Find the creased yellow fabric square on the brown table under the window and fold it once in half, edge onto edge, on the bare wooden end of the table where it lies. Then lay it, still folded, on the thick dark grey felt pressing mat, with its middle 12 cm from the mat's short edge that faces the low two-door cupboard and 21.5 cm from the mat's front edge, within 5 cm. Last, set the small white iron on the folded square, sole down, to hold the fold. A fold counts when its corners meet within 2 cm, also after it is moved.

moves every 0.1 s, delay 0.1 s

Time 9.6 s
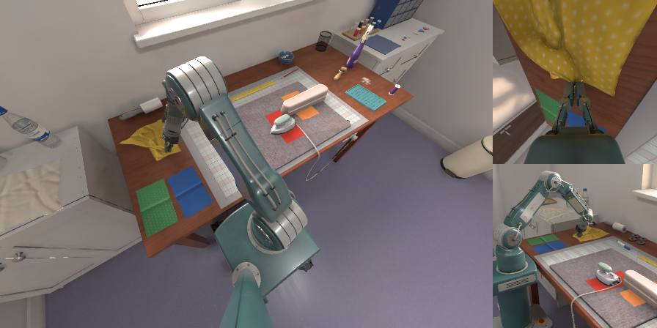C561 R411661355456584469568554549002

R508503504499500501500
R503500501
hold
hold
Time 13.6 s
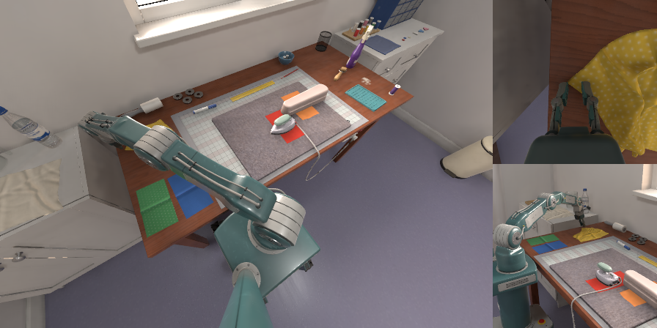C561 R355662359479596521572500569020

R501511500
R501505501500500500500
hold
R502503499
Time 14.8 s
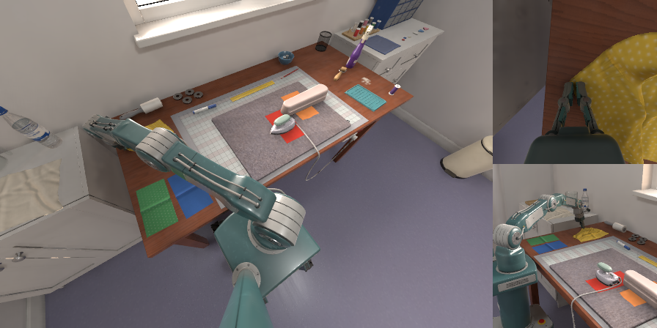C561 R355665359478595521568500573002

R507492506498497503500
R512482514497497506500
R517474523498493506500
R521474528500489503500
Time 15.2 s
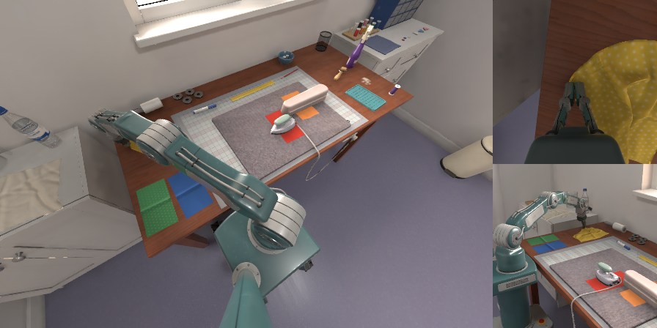C561 R358660363472595516563505577002

R524478533502485501500
R525485535503483499500
R526493537505482499500
R526500536506482500500
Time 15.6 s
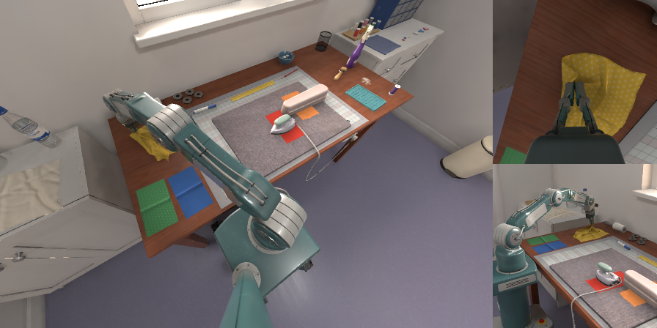C561 R367653379468594513544503590002

R525507535507483501500
R525513534507485501500
R523516532504487501500
R521516529501490501500
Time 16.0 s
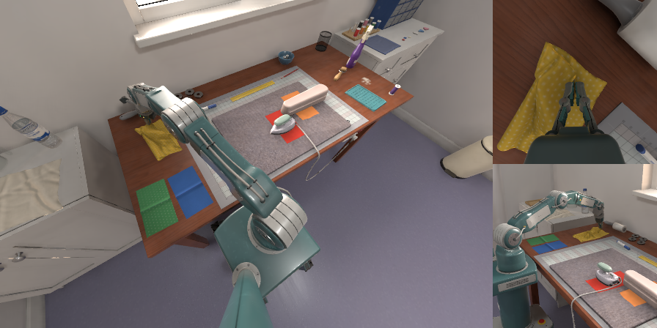C561 R378658394464592513521494598002

R517513522499493501500
R511508514499496501500
R506503507500498500500
hold
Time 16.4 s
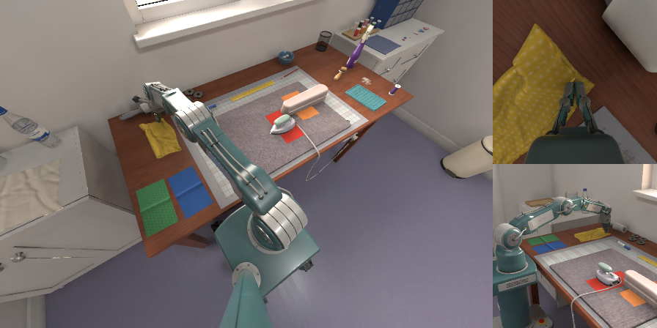C561 R383663403462592509511495599002

R501498499500500500500
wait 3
R504496503501500500500
R506495507
R507495509502500500500
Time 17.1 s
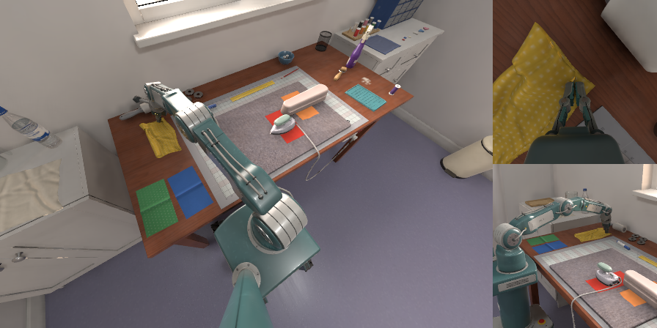C561 R383663404462592509511495599002

R506496507502500500500
R504496504
hold
hold
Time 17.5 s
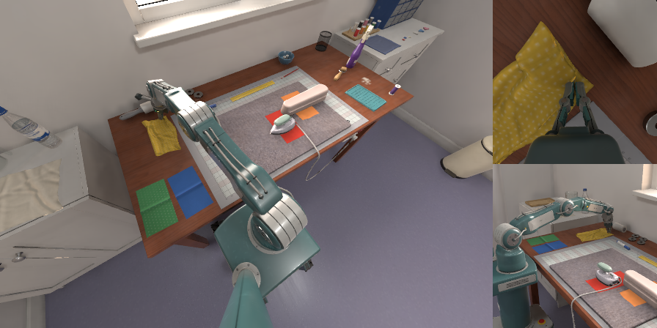C561 R385662407462592511511493599002

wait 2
R503490499
R504482499
R506476500500500501500
R507479501
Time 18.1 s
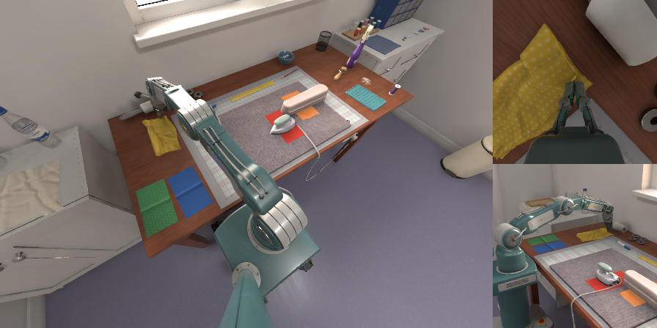C561 R386658407462592511511493599002

R508494505
R508513507
R505520506501501500500
R502517503
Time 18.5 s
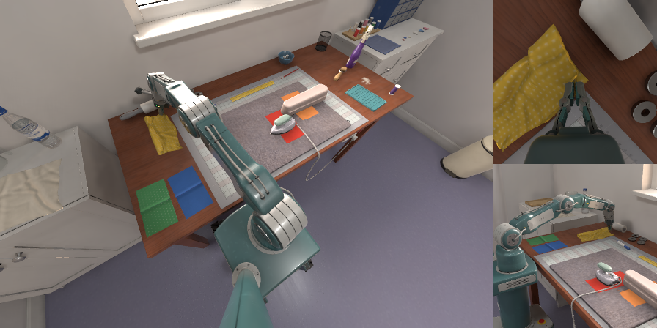C561 R389657409462592511511493599002

R501509500
hold
hold
hold
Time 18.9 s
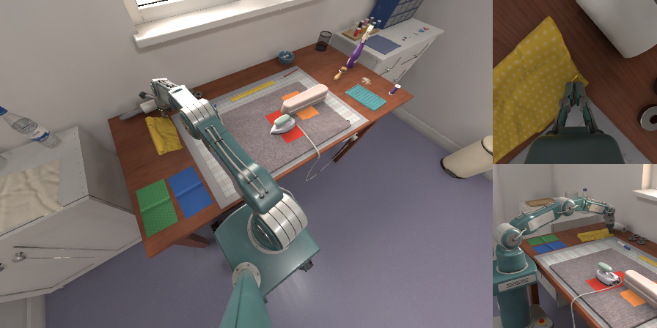C561 R389662410462592512512492599002

R500497500500500500532
hold
R501499500500499500500
R501500500
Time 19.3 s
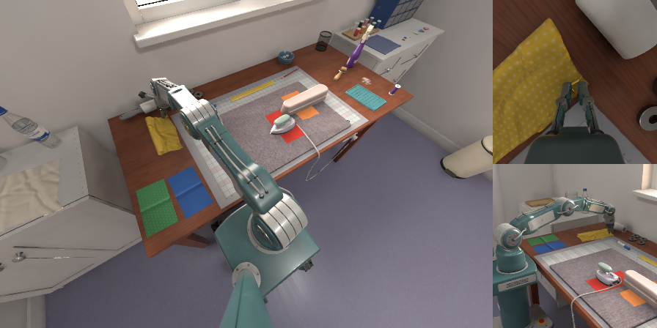C561 R388662410462592512512492599017

R501501500
R502502501
R504501507504501500500
R505499515509502499500
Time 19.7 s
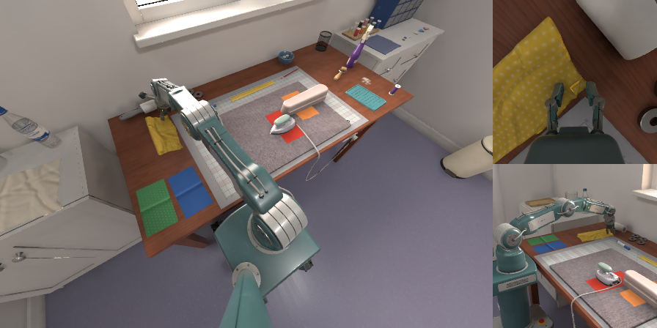C561 R388663410462592512511492599034

R505497518511502499500
R505497517510502499500
R504499511507502499500
R503501505
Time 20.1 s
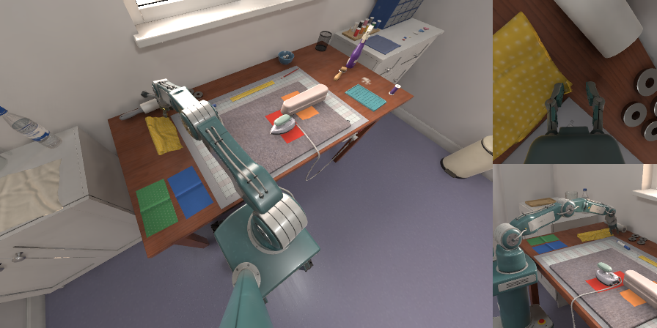C561 R390663417463590525513478597034

R502501501
R502500500501500500500
hold
hold
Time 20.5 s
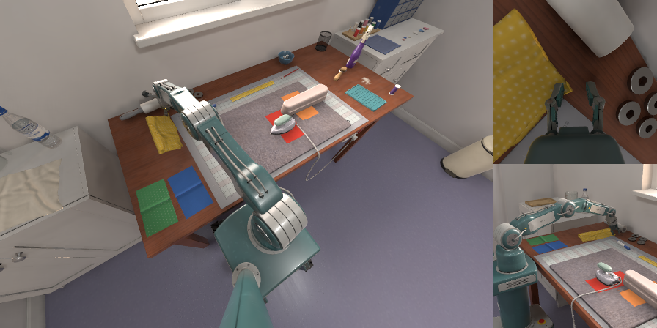C561 R390663419464589529514475596034

R502485497
R503470494499502500500
R504465486496510499500
R507472478492520498500
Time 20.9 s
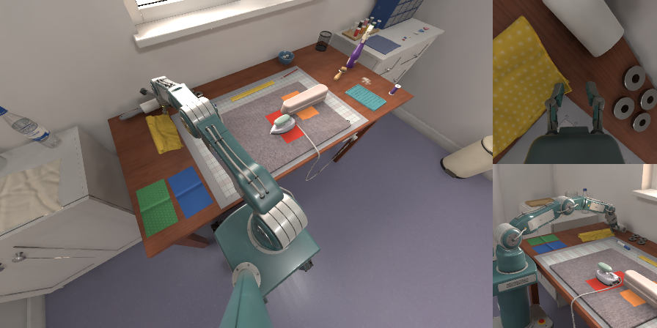C561 R391657418464589529516475596034

R508477474488529497500
R509480472485534496500
R509481468484537496500
R510480466484538496500
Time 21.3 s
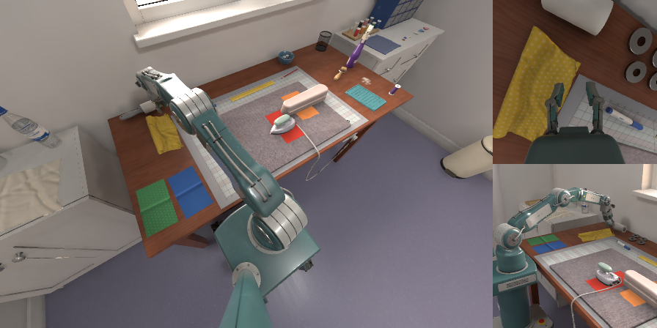C561 R394647407480595525551489585034

R510481467484538495500
R509482470485537495500
R508485472487538497500
R507487473490539499500
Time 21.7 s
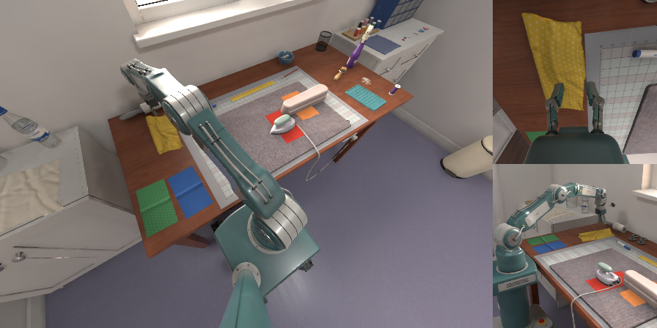C561 R398640393497600509589499545034

R506489475494539500500
R505491476497540500500
R504492478499541500500
R503494480500541500500
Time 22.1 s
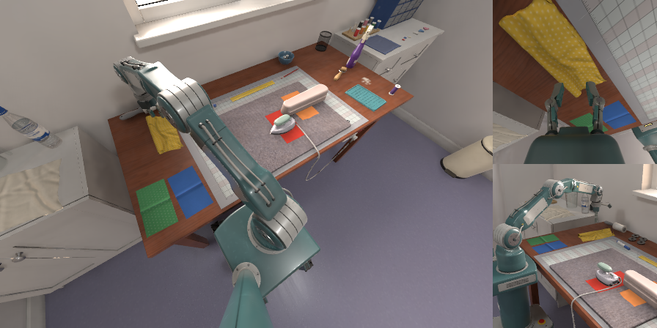C561 R400635382500600500599500486034

R503495482500541500500
R503495484500540500500
R503495486500535500500
R503497488500528500500
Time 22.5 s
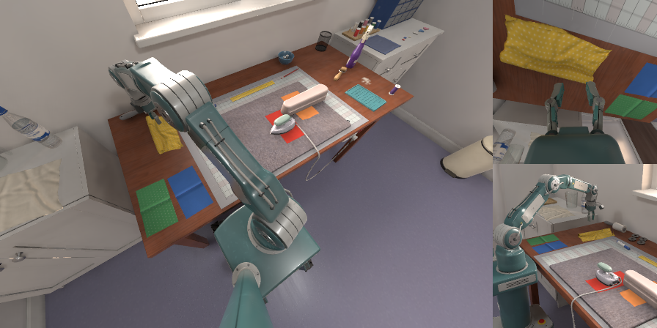C561 R401634375500600500573500431034

R502498493500516500500
hold
hold
R502500500
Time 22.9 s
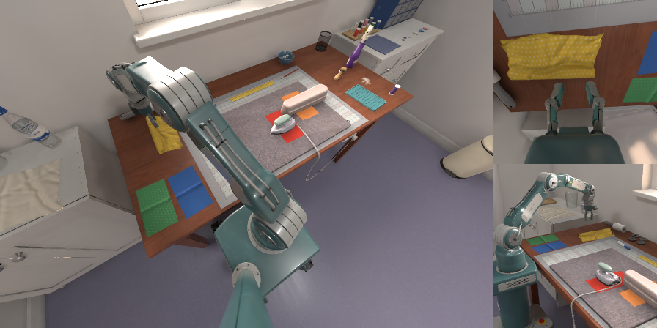C561 R401633371500600500552500415034

R504511496
R507524492
R509533489
R511538487500500501500
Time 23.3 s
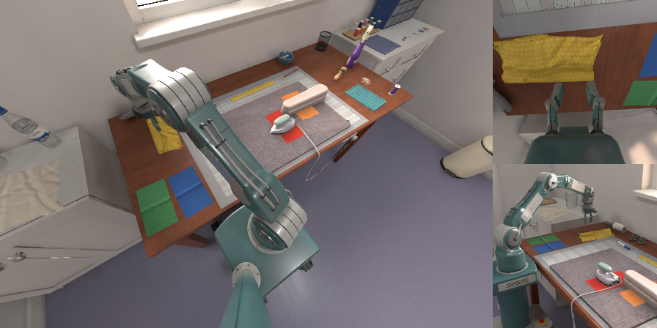C561 R403639370501600500552500415034

R511541486
R510540487
R507536491
R504530495500499500500
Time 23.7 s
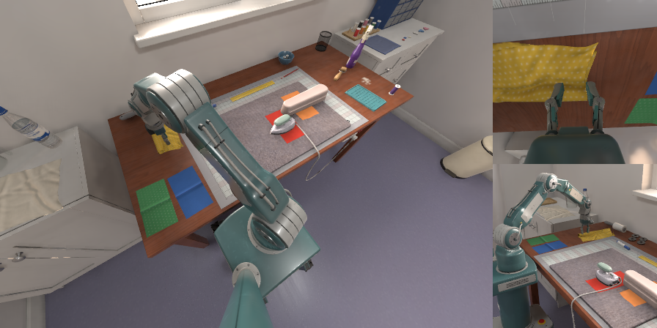C561 R407657364500600500552500415034

R502521498
R502515499
R502512499499500500495
R502508499
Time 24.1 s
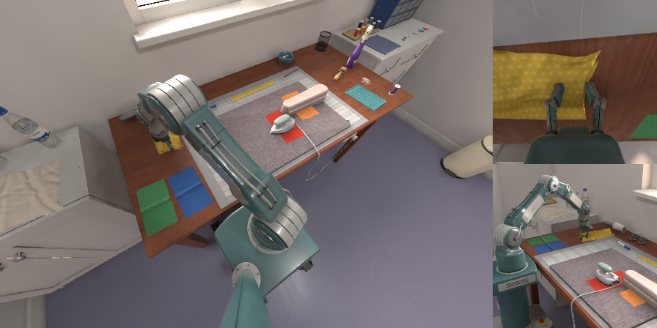C561 R407665363499600501553501415035

R503505498
R503504497499500499490
hold
R503505497498500499507
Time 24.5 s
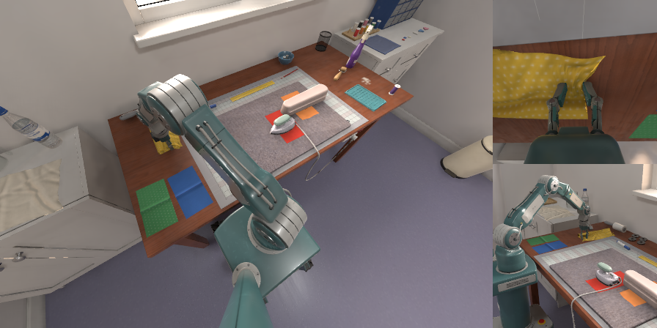C561 R407665364499600501553502415024

hold
R503505498
hold
R502504499499500499497
